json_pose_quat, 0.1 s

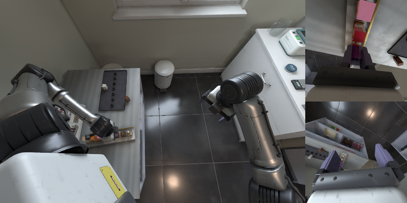R 493 18 381, 0 0 -100, 0 -100 0, 94. L 99 286 112, 0 0 -100, 52 85 0, 24. Base. Camera 198 45 856, 26 30 -92, 76 -65 0
{"right": {"position": [0.493, 0.018, 0.381], "rotation": [0.000, 1.000, 0.000, 0.000], "gripper": 0.094}, "left": {"position": [0.099, 0.286, 0.112], "rotation": [0.001, -0.272, -0.962, -0.001], "gripper": 0.024}, "base": [0.000, 0.000, 0.000]}

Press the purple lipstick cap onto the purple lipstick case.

{"left": {"position": [0.099, 0.286, 0.106], "gripper": 0.016}}
